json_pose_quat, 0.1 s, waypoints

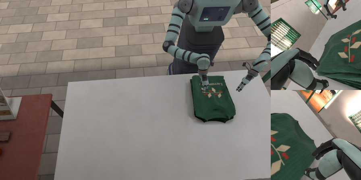R 587 -113 167, -1 0 -100, 99 15 -1, 34, tips 13 16 104, 18 63 105, 3 62 105. L 584 151 143, 21 -19 -96, -76 59 -28, 37, tips 13 -12 104, 18 -62 106, 4 -61 105. Base. Camera 1244 -539 1284, -50 -3 -87, -1 100 -4
{"right": {"position": [0.587, -0.113, 0.167], "rotation": [0.002, -0.650, -0.760, 0.004], "gripper": 0.034, "thumb": [0.013, 0.016, 0.104], "index": [0.018, 0.063, 0.105], "middle": [0.003, 0.062, 0.105]}, "left": {"position": [0.584, 0.151, 0.143], "rotation": [0.053, -0.433, 0.890, -0.131], "gripper": 0.037, "thumb": [0.013, -0.012, 0.104], "index": [0.018, -0.062, 0.106], "middle": [0.004, -0.061, 0.105]}, "base": [0.000, 0.000, 0.000]}

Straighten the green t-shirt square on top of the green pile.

{"right": {"thumb": [0.013, 0.016, 0.105], "index": [0.018, 0.062, 0.105]}, "left": {"position": [0.586, 0.149, 0.138], "rotation": [0.059, -0.405, 0.900, -0.148], "gripper": 0.030, "thumb": [0.013, -0.018, 0.105], "index": [0.018, -0.061, 0.105], "middle": [0.004, -0.060, 0.105]}}
